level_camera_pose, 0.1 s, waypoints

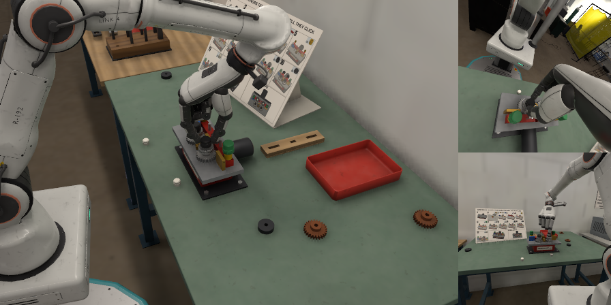R -56 625 820, 0 100 0, -100 0 3, 10, tips 21 44 177, 22 86 178, 9 64 89, -14 61 79, -31 60 72. Base. Camera 755, 0 64 77, 100 0 0
R486656455500600500400500503010t500500500i500500500m500500500r500500500l500500500 B500500500

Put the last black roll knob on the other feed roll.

R486656455500600500400500502011t500499500i500501500m500500501r500499500l501500501
